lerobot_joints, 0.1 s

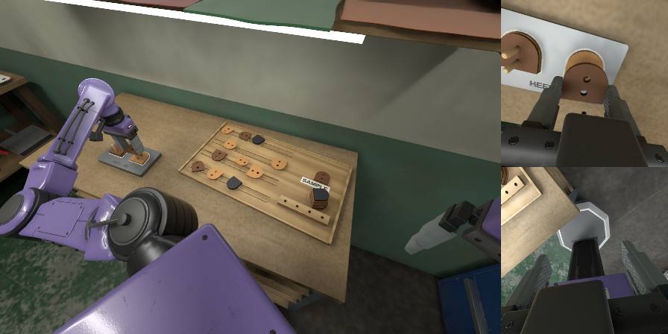R joints 168 25 54 114 5 -96 88, 326 -66 328, 0 0 -100, 0 -100 0, 94. L joints 113 137 86 93 -61 -128 33, 104 720 80, 1 0 -100, 54 -84 0, 56. Torso joints 707. Base. Head 50 51. Camera 99 59 598, 41 48 -78, 77 -64 0
{"right_j1.pos": 168.3, "right_j2.pos": 24.8, "right_j3.pos": 54.2, "right_j4.pos": 114.2, "right_j5.pos": 4.9, "right_j6.pos": -96.2, "right_j7.pos": 88.0, "right_grip.pos": 100, "left_j1.pos": 112.8, "left_j2.pos": 137.2, "left_j3.pos": 86.0, "left_j4.pos": 92.6, "left_j5.pos": -60.6, "left_j6.pos": -127.7, "left_j7.pos": 32.6, "left_grip.pos": 60, "t1.pos": 707.1, "forward.pos": 0.0, "left.pos": 0.0, "turn_left.pos": 0.0, "pan.pos": 49.9, "tilt.pos": 50.9}

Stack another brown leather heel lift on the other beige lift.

{"right_j1.pos": 168.3, "right_j2.pos": 24.8, "right_j3.pos": 54.2, "right_j4.pos": 114.2, "right_j5.pos": 4.9, "right_j6.pos": -96.2, "right_j7.pos": 88.0, "right_grip.pos": 100, "left_j1.pos": 113.4, "left_j2.pos": 137.4, "left_j3.pos": 85.4, "left_j4.pos": 92.5, "left_j5.pos": -61.4, "left_j6.pos": -127.1, "left_j7.pos": 31.9, "left_grip.pos": 49, "t1.pos": 707.1, "forward.pos": 0.0, "left.pos": 0.0, "turn_left.pos": 0.0, "pan.pos": 49.9, "tilt.pos": 50.9}
